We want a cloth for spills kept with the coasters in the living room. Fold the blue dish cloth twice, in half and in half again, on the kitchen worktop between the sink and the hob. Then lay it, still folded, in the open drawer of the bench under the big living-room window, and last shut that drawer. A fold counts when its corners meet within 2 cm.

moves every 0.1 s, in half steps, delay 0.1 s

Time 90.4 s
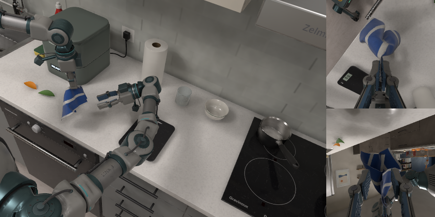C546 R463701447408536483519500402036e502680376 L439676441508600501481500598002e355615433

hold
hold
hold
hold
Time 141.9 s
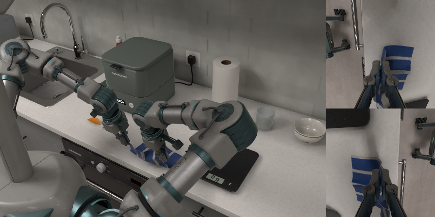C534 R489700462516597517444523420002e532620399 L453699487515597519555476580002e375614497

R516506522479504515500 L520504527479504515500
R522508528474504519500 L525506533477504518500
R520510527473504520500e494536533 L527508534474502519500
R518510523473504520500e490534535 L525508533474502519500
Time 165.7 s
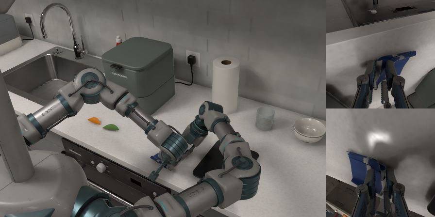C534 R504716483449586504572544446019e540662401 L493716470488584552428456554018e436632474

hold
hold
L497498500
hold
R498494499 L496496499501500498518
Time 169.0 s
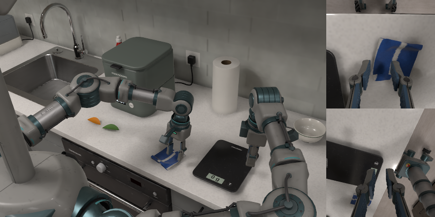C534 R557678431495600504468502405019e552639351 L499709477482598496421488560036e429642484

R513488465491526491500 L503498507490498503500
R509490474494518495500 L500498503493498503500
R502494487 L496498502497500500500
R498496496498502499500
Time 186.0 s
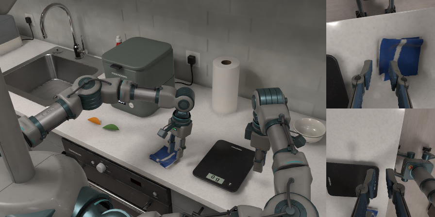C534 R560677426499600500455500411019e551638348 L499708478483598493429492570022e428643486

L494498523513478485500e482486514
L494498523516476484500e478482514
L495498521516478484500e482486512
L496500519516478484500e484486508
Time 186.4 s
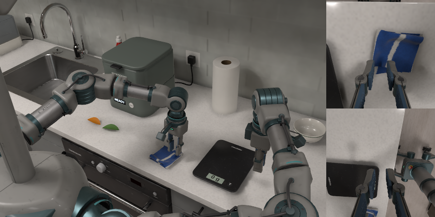C534 R559677426499600500455500411019e551638348 L499709483493600502418493556022e422639489

L496502516514478483500
L496506522514478483500
L495510528513480485500
L494516525510484490500
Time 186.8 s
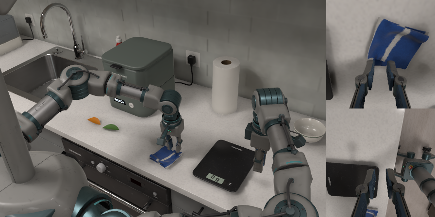C534 R559677426499600500455500411019e551638348 L498710488504599514409498542022e418637492

L496514516507490493500
L497506508
L496500502501498498500
hold
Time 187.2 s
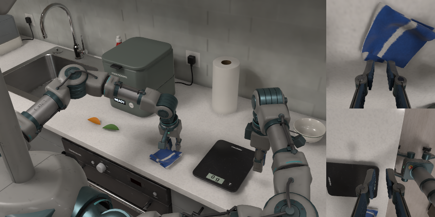C534 R559677426499600500455500411019e551638348 L498713491507598518407500536022e417637492

hold
L497502500
L497506500502500501500
L497510500502500504500
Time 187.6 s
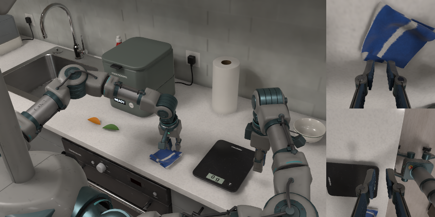C534 R559677426499600500455500411019e551638348 L498714491507598518406500535022e418638492

L500512500
L500510500502500501500
L497506500502500501500
L497502500
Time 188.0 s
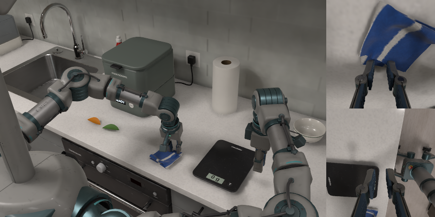C534 R559677426499600500455500411019e551638348 L498717491505598520406498535022e419639492

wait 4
L496500499
hold
L497500500
hold
hold
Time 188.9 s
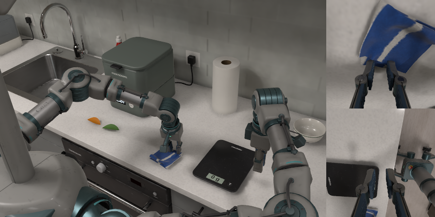C534 R559677426499600500455500411019e551638348 L498717491505598520406497535022e419640492

hold
L497500500500500500517
hold
hold
hold
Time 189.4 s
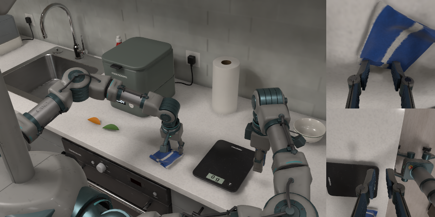C534 R559677426499600500455500411019e551638348 L498717492504598520406497535039e419640492

hold
hold
L497488498
L497476498500502500500
L502468494496506505500
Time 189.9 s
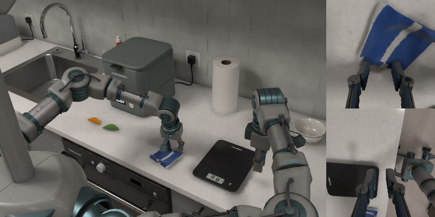C534 R559677426499600500455500411019e551638348 L498715491504598520407497536039e419639492

L504470491493508510500
L507480487488514516500
L506490485485518521500
L506496485484520523500
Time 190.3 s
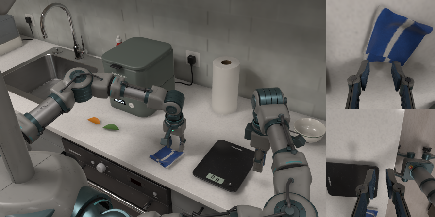C534 R559677426499600500455500411019e551638348 L500711489495599511411490545039e424640488

L507496483484522523500
L508496481485522524500
L507496483486520522500
L505496486487516518500
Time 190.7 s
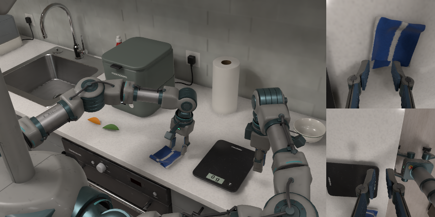C534 R559677426499600500455500411019e551638348 L503711486478598501422482560039e434646480

L503496490491512513500
L497496493
L495496496499502502500
hold
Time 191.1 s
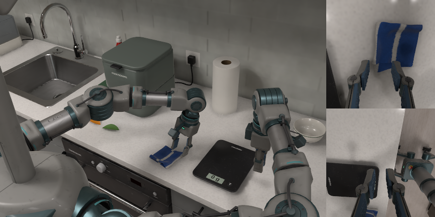C534 R560677426499600500455500411019e551638348 L504711484472596498427480565039e439649475

hold
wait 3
L494498498
hold
L494496498
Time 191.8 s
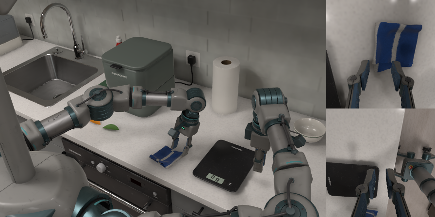C534 R559677426499600500455500411019e551638348 L503711484472596498427480565039e439649475

hold
hold
L497502498505500496485
L497506493509502491500
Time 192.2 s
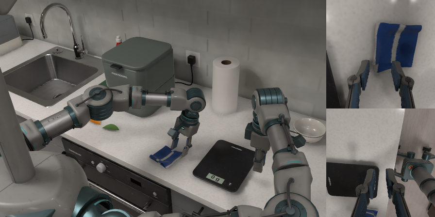C534 R559677426499600500455500411019e551638348 L503711484473596499427480565037e438648476

L497510490511504488500e489486512
L497512490513502489500
L496516495507500493500
L497516498502500497500
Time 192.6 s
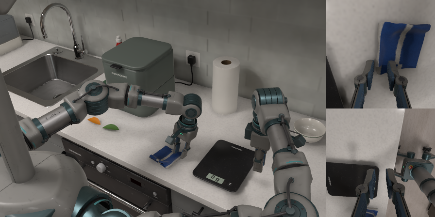C534 R559677426499600500455500411019e551638348 L504715483480598507427480565024e435646479

L496514499
L496510499
hold
L496498499
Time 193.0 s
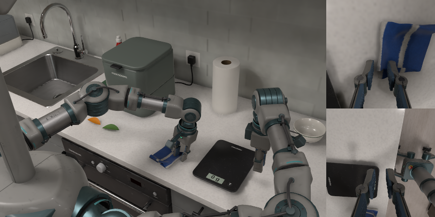C534 R559677426499600500455500411019e551638348 L504717483480598507427480565024e435647479

hold
hold
L496498499500500500476
hold
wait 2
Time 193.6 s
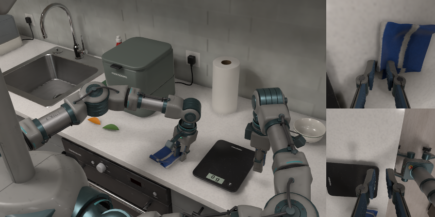C534 R559677426499600500455500411019e551638348 L503717483480598507427480565006e435647479

hold
hold
hold
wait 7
L496492499
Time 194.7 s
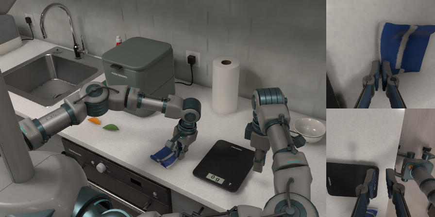C534 R559677426499600500455500411019e551638348 L503717483480598507427480565004e435647479

L494484501
L493476503
L493470503
L494472501
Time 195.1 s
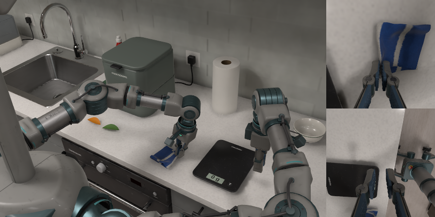C534 R559677426499600500455500411019e551638348 L503713483480598507427480565004e434645480

L494480501
hold
L496494499
hold
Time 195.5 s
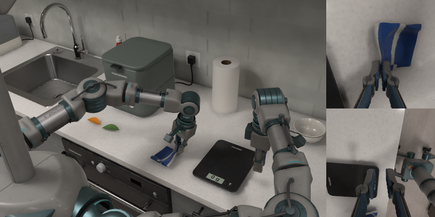C534 R559677426499600500455500411019e551638348 L503711483480598507427480565004e434644480

hold
hold
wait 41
L493488503
L488478506498500499500
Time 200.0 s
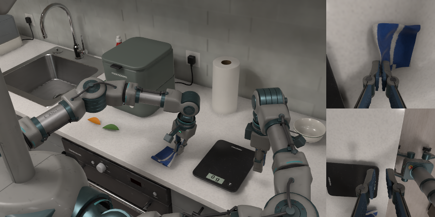C534 R559677426499600500455500411019e551638348 L503711483480598507427480565003e434643480

L486466509496500499500
L482460512496500499500
L482456512496500499500
L482456512496500499500e492482504
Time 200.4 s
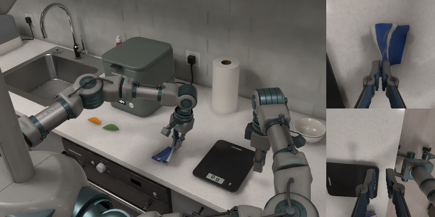C534 R559677426499600500455500411019e551638348 L500704486481598505426482565003e430640483

L483456513496500499500e492480501
L485458511494500498500e490484503
L483458510492500497500e488486506
L483456510492500497500
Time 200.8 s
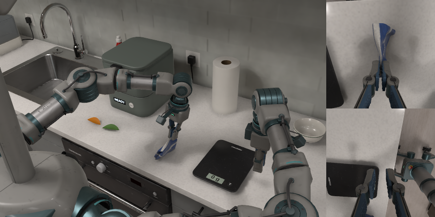C534 R559677426499600500455500411019e551638348 L497695488482598501426486566003e426634485

L482456512494498495500
L485458511495498496500
L487466508496500499500
L489474505496500499500
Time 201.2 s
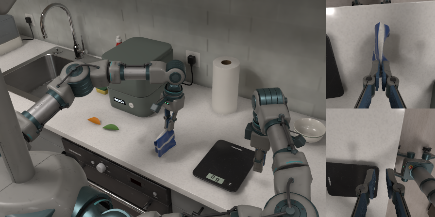C534 R559677426499600500455500411019e551638348 L495686491485599496425491566003e422631487

L493484503498500499500
hold
hold
L497498498
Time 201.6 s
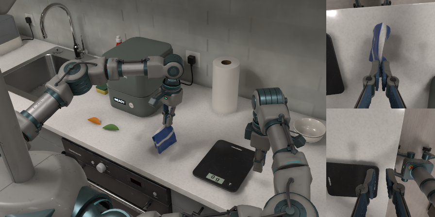C534 R559677426499600500455500411019e551638348 L494684492485599495426492566003e421631488

hold
hold
hold
hold
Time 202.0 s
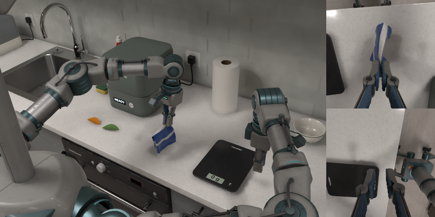C534 R559677426499600500455500411019e551638348 L494684491485599495426492566003e421631488

hold
hold
hold
hold
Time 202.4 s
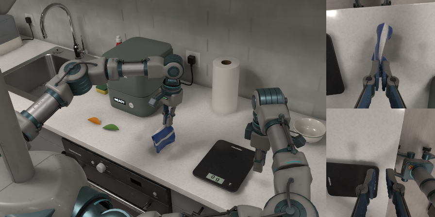C534 R559677426499600500455500411019e551638348 L494684491485599495426492566003e421631488

hold
hold
hold
hold
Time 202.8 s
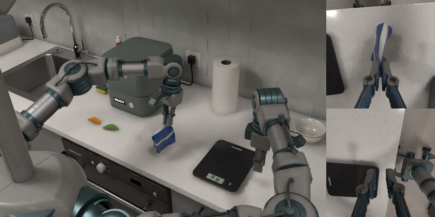C534 R559677426499600500455500411019e551638348 L494684491485599495426492566003e421631488

hold
hold
hold
hold
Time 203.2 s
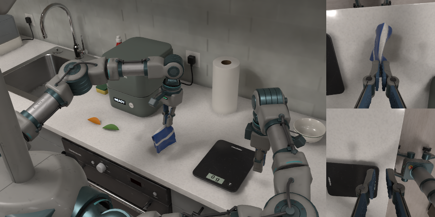C534 R559677426499600500455500411019e551638348 L494684491485599495426492566003e421631488

hold
hold
hold
hold
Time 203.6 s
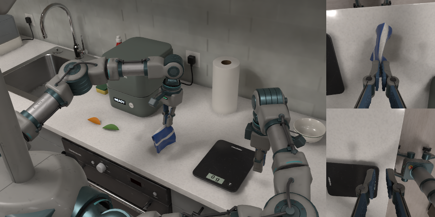C534 R559677426499600500455500411019e551638348 L494684491485599495426492566003e421631488

hold
hold
hold
hold
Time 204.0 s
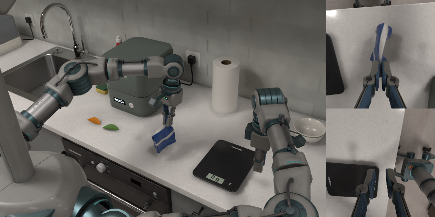C534 R559677426499600500455500411019e551638348 L494684491485599495426492566003e421631488

hold
hold
hold
hold
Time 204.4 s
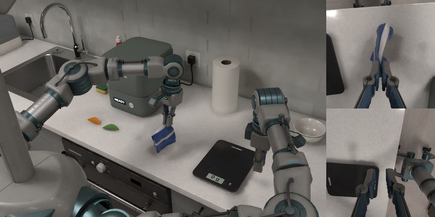C534 R559677426499600500455500411019e551638348 L494684491485599495426492566003e421631488

hold
hold
hold
hold
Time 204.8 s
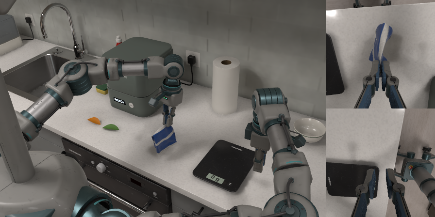C534 R559677426499600500455500411019e551638348 L494684491485599495426492566003e421631488

hold
hold
hold
hold
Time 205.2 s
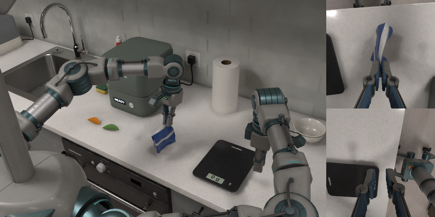C534 R559677426499600500455500411019e551638348 L494684491485599495426492566003e421631488

hold
hold
hold
hold
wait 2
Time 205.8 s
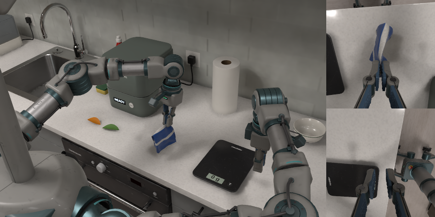C534 R559677426499600500455500411019e551638348 L494684491485599495426492566003e421631488

hold
hold
hold
hold
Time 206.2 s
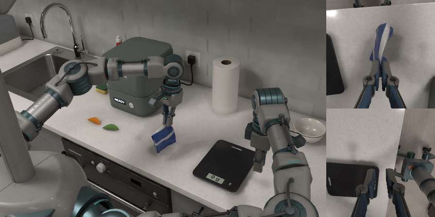C534 R559677426499600500455500411019e551638348 L494684491485599495426492566003e421631488

hold
hold
hold
hold
